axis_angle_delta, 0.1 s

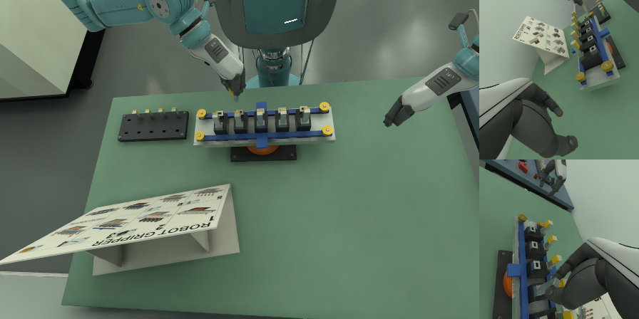R 484 -113 209, 1 -1 -100, 66 75 0, 3, tips 15 34 124, 16 58 125, 7 45 63. L 560 264 172, 0 0 -100, -50 86 0, 24, tips 16 -20 124, 15 -74 125, 6 -44 74. Base. Camera 850 -27 678, -36 -13 -92, -2 99 -13

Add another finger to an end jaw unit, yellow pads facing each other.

right position: 0.8 6.6 -0.3; rotation: 0.02 0.02 1.00 19.7; gripper: 0.0; thumb: 0.1 0.9 -0.3; index: 0.2 -1.0 -0.3; middle: 0.0 0.0 0.0
left position: 0.0 0.0 0.0; rotation: -1.00 -0.06 -0.08 0.1; gripper: 2.4; thumb: 0.0 0.0 0.0; index: -0.1 0.0 0.0; middle: 0.0 0.0 0.0
base: 0.0 0.0 0.0
